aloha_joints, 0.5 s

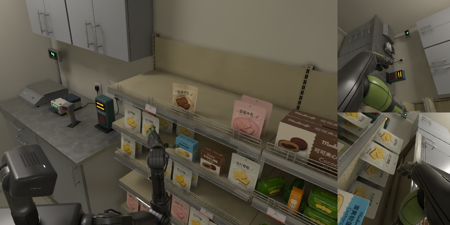R joints 42 33 26 130 36 -96 -75, 465 -441 1294, 72 -65 -23, 68 73 8, 96, tips 15 -24 116, 21 117 117, 4 118 118, -13 119 114, -28 115 94. L joints 50 72 37 140 87 -96 145, 298 305 1439, 72 -68 12, -68 -67 28, 96, tips 15 12 123, 21 -106 124, 4 -106 125, -13 -107 122, -28 -104 102. Torso joints 476. Camera -563 -371 1991, 88 -7 -48, -8 -100 1
[0.875, 1.249, 0.644, 2.440, 1.512, -1.682, 2.539, 1.00, 0.015, 0.012, 0.123, 0.021, -0.106, 0.124, 0.004, -0.106, 0.125, -0.013, -0.107, 0.122, -0.028, -0.104, 0.102, 0.740, 0.569, 0.454, 2.262, 0.631, -1.682, -1.304, 1.00, 0.015, -0.024, 0.116, 0.021, 0.117, 0.117, 0.004, 0.118, 0.118, -0.013, 0.119, 0.114, -0.028, 0.115, 0.094, 0.476]

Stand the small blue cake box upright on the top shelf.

[0.875, 1.251, 0.643, 2.439, 1.512, -1.681, 2.539, 1.00, 0.015, 0.012, 0.123, 0.021, -0.106, 0.124, 0.004, -0.106, 0.125, -0.013, -0.107, 0.122, -0.028, -0.104, 0.102, 0.597, 0.717, 0.583, 2.208, 0.824, -1.761, -1.248, 1.00, 0.015, -0.024, 0.116, 0.021, 0.117, 0.117, 0.004, 0.118, 0.118, -0.013, 0.119, 0.114, -0.028, 0.115, 0.094, 0.476]
